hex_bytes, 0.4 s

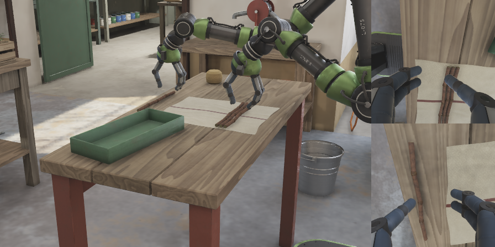R -65 444 1726, 0 100 0, 90 0 -44, 60, tips 0 -39 146, 12 38 147, -12 38 147. L 168 409 1382, -7 100 4, -90 -8 43, 40, tips 0 29 145, 12 -28 147, -12 -28 146. Base. Camera 511, 0 33 94, 100 1 0

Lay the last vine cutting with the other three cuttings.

7AC79D82B80080080085E800810800800800800800800800800800800800800800AE9800800800800800800800800800800800800
